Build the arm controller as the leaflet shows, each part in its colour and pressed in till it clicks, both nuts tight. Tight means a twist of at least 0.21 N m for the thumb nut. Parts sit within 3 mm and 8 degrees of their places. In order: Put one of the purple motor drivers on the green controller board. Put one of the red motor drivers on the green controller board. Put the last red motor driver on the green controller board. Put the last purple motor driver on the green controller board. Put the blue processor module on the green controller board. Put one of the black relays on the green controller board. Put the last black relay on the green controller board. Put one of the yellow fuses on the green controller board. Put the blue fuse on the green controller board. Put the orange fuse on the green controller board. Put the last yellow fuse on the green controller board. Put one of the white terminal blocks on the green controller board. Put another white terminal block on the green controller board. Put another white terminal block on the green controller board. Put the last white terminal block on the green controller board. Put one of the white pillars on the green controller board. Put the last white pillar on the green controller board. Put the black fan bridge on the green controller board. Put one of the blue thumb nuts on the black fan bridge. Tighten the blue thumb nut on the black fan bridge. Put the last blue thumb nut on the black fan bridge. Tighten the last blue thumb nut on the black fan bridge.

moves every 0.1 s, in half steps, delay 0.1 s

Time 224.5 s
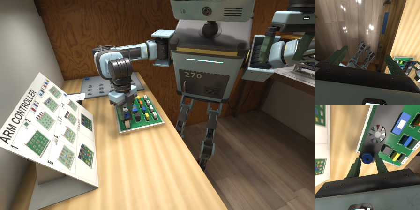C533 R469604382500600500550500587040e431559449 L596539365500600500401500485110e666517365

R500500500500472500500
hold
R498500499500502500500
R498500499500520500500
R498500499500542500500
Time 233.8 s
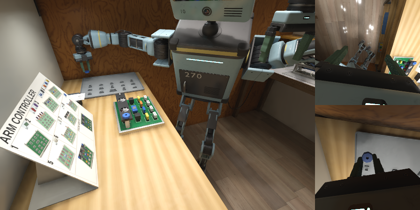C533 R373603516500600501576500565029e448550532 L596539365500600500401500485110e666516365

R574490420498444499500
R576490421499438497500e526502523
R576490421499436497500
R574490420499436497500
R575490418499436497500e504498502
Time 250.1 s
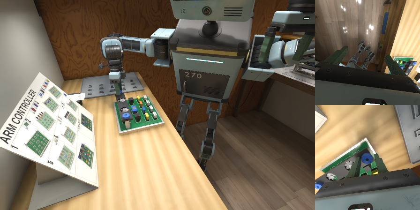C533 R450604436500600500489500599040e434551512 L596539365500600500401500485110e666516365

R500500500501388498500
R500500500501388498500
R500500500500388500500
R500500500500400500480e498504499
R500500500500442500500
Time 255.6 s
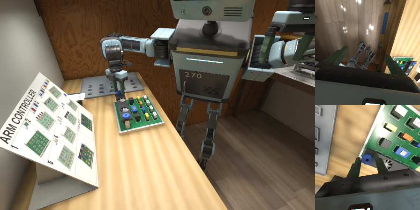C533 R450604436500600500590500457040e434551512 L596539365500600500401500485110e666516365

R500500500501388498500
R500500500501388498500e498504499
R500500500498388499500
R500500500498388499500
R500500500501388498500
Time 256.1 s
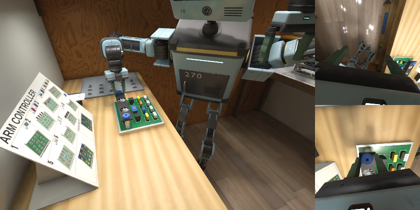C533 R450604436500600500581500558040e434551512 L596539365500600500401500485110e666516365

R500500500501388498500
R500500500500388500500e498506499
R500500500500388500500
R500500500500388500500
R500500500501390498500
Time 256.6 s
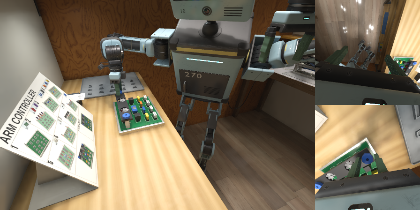C533 R450604436500600500488500599040e434551512 L596539365500600500401500485110e666516365

R500498500501388498500
R500500500500388500500
R500502500500388500500
R500500500500398500480
R500500500500442500500
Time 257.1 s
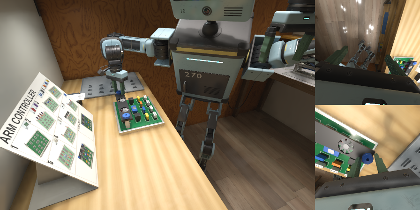C533 R450604436500600500408500539040e434551512 L596539365500600500401500485110e666516365

R500500500500482500500
hold
R502500501500510500500e498508499
R502500501500552500500
R502500501500592500500
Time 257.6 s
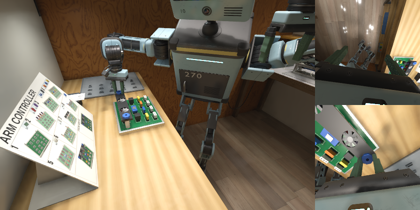C533 R450604436500600500401500516029e434551512 L596539365500600500401500485110e666516365

R502500501500610500500
R500500500500612500500
R500500500500612500500
R500500500499612502500
R500500500501612503500
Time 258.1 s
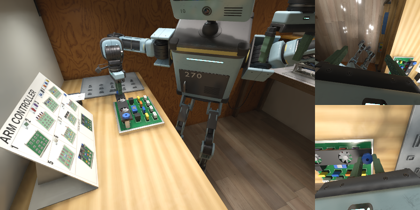C533 R450604436500600500458500591029e434551512 L596539365500600500401500485110e666516365

R500500500499612502500e498506499
R500500500499612502500
R500500500499612502500
R502500501501612503500
R502500501501612503500
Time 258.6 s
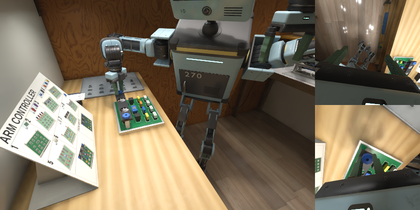C533 R450605436500600500558500581029e434551512 L596539365500600500401500485110e666516365

R502500501499612502500
R501500503499612502500
R501500503501610503500e498506499
R502500501501612503500
R502500501501612503500
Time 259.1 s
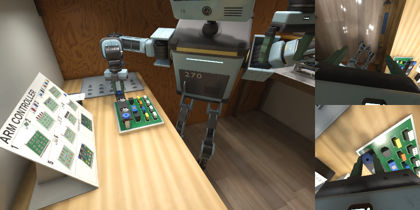C533 R450605436501600500599499489029e434551512 L596539365500600500401501485110e666516365

R502500501501612503500
R502500501501612503500
R502500501502612501500
R502500501502612501500
R502500501502612501500
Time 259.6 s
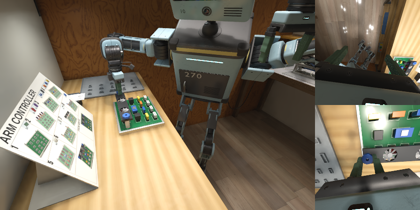C533 R450605436500600499539499408029e434551513 L596539365500600500401500485110e666516365

R502500501502610501500e496506498
R502500501502612501500
R502500501502612501500
R502500501502600501500
R502500501502558501500
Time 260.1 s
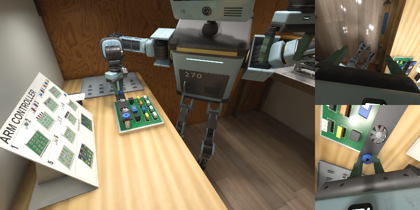C533 R450605436500600499438499421029e434551513 L596539365500600500401500485110e666516365

R502500501500520500500
hold
hold
R503500499500500500511
hold
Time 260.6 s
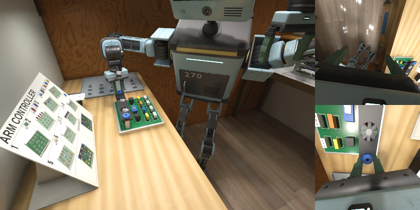C533 R450605436500600500420500440029e434551513 L596539365500600500401501485110e666516365

hold
hold
R500500500500488500500
R499500502500452500500
R500500500500416500500
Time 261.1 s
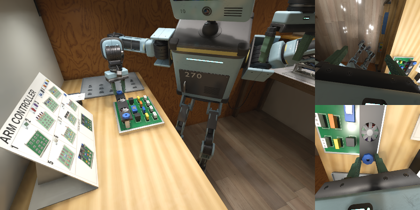C533 R450605436500600500422500438040e434551512 L596539365500600500401500485110e666516365

R500500500500398500500
R500500500501396498500e497506496
R500500500501396498500
R498500499500396500500
R499500502500396500500
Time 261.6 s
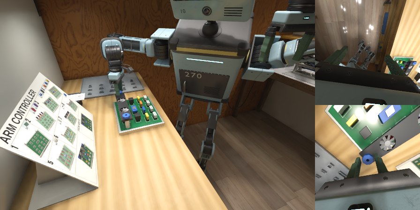C533 R450605436500600500501500400040e434551512 L596539365500600500401500485110e666516365

R500500500500396500500
R500500500500398500500
R500500500500396500500
R500500500500396500500e499504502
R500500500501398498500
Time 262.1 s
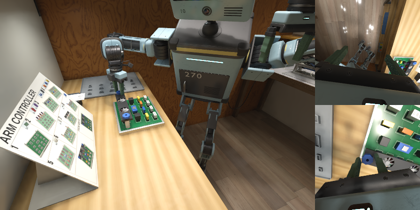C533 R450605437500600500584500445040e434551512 L596539365500600500401500485110e666516365

R500500500501396498500
R500500500501396498500
R500500500500396500500
R500500500500396500500
R500500500501396498500e497506501
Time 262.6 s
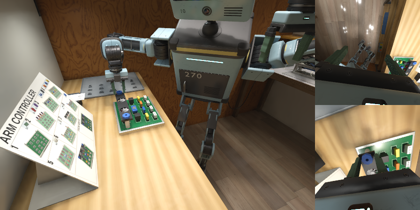C533 R450605436500600500592500539040e434551512 L596539365500600500401500485110e666516365

R500500500501396498500
R500500500498398499500
R500500500500408500480
R500500500500444500500
hold
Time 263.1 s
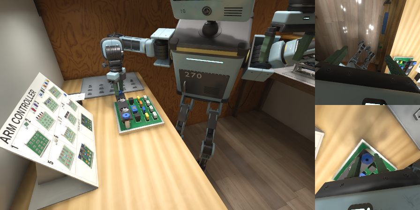C533 R450605437500600500521500598038e434551512 L596539365500600500401500485110e666516365

R500500500501498498500
R500500500501510498500
R500500500500550500500
R500500500500590500500
R499500502500604500500
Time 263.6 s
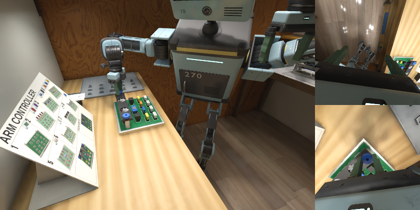C533 R450605436500600500529500596029e434551512 L596539365500600500401500485110e666516365

R499500502500608500500e498508499
R499500502500608500500
R501500503500608500500
R501500503502608501500
R501500503502610501500
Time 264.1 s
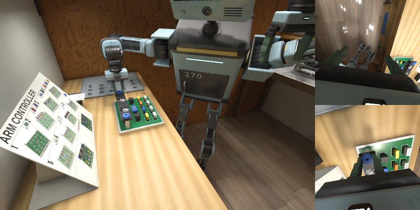C533 R450605436500600500596500527029e434552512 L596539365500600500401500485110e666516365

R501500503501610503500
R501500503501608503500
R501500503502608501500
R502500501502608501500
R504500502502608501500
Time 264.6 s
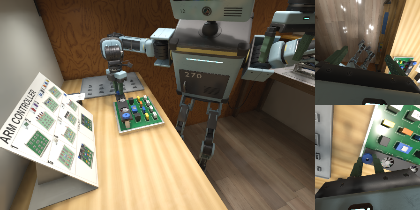C533 R450605436500600499572499431029e434551513 L596539365500600500401501485110e666516365

R504500502502608501500e497504496
R504500502502608501500
R504500502502604501500
R502500501502582501500
R502500501502560501500
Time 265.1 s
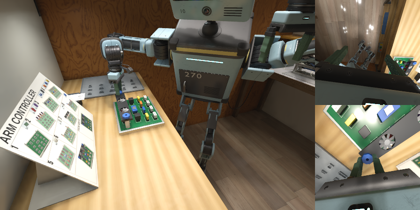C533 R450605436500600499480499402029e434551513 L596539365501600500401501485110e666516365

R503500499502550501500
R503500499502546501500
R503500499500528500500
hold
hold
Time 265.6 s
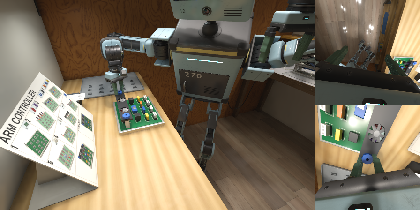C533 R450605436500600500439500421029e434551512 L596539365500600500401501485110e666516365

R500500500500500500500
hold
hold
hold
R500500500500500500511
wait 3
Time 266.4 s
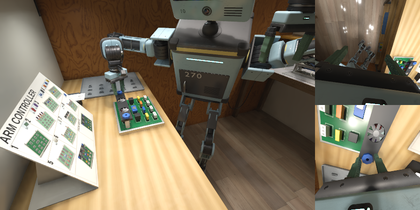C533 R450605436500600500438500422040e434550512 L596539365500600500401500485110e666516365

R500500500500494500500
R503500499500458500500
R503500499500418500500
R500500500501400498500
R500500500501396498500
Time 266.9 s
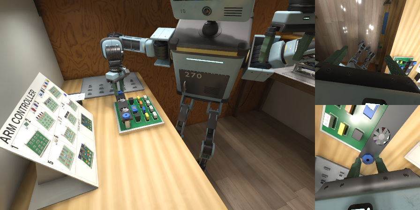C533 R450605436500600500465500406040e434550512 L596539365500600500401500485110e666516365

R500500500500396500500
R500500500500396500500
R500500500500396500500
R500500500501396498500e498506499
R500500500501398498500
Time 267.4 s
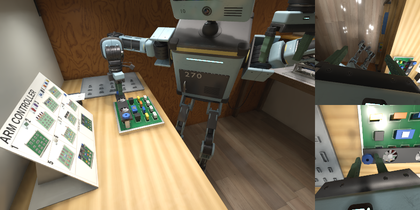C533 R450605436500600500559500419040e434550512 L596539365500600500401500485110e666516365

R500500500500398500500
R500500500500396500500
R500500500500396500500
R500500500501396498500
R500500500501396498500
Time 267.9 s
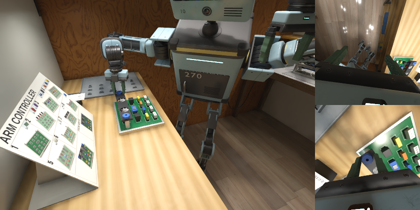C533 R450605436499600500600501504040e434550512 L596539365500600500401500485110e666516365

R500500500501396498500e497508501
R500500500500396500500
R500500500498396499500
R500500500501396498500
R500500500501398498500
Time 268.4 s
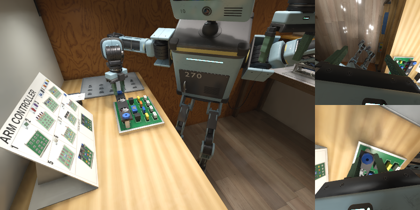C533 R450605436500600500551500586040e434551512 L596539365500600500401500485110e666516365

R500500500501402498480
R500500500500436500500
R500500500500476500500
hold
R500500500500502500500
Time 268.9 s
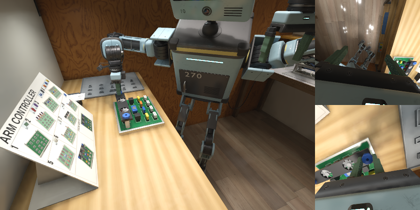C533 R450605436500600500486500599029e434550512 L596539365500600500401500485110e666516365

R500500500500522500500
R500500500500542500500
R500500500500552500500
R500500500500554500500
R500500500500554500500
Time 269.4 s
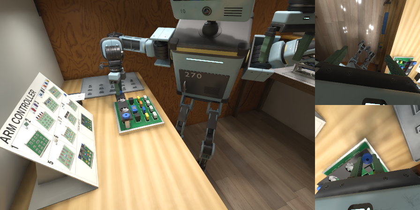C533 R450605436500600500512500599029e434550512 L596539365500600500401500485110e666516365

R500500500500554500500
R500500500500542500500
R500500500500526500500
R500500500500520500500
R500500500500494500500
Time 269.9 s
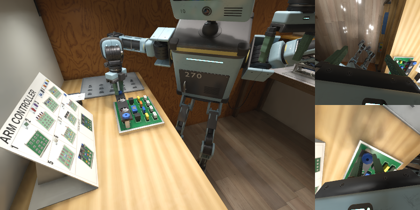C533 R450605436500600500550500587029e434550512 L596539365500600500401500485110e666516365

hold
R500500500500494500500
hold
hold
R500500500500506500500
R500500500500514500500
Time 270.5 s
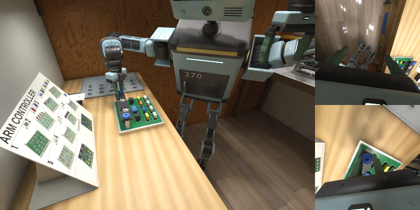C533 R450605436500600500549500587029e434550512 L596539365500600500401500485110e666516365

R500500500500512500500
hold
hold
R500500500500502500510
hold
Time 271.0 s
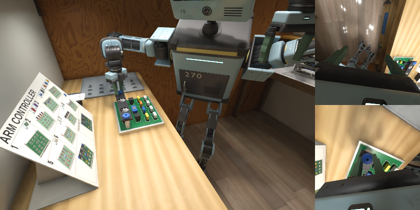C533 R450605436500600500554500584029e434550512 L596539365500600500401500485110e666516365

hold
hold
R500492500
R500480500
R500464500
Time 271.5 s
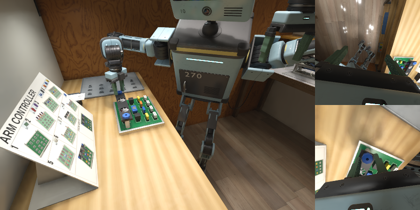C533 R450604436500600500554500584039e434550512 L596539365500600500401500485110e666516365

R500450500
R501442498
R501438498
R501444498
R500454500
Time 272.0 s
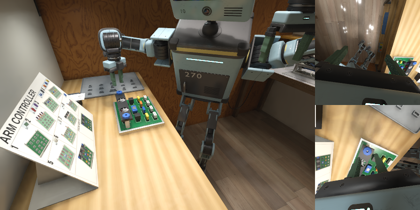C533 R450589436500600500554500584039e434550511 L596539365500600500401500485110e666516365

R500468500
hold
hold
hold
hold
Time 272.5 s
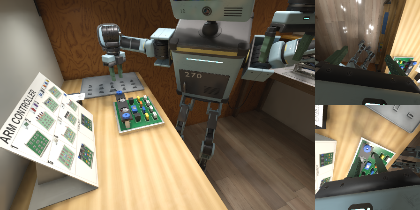C533 R450584436500600500554500584039e433550509 L596539365500600500401500485110e666516365

R500500500
hold
hold
hold
hold
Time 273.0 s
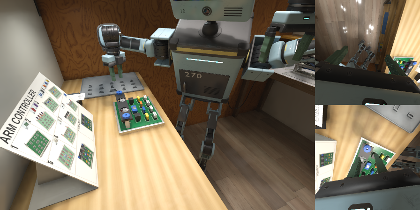C533 R450584436500600500554500584039e433550509 L596539365500600500401500485110e666516365

done
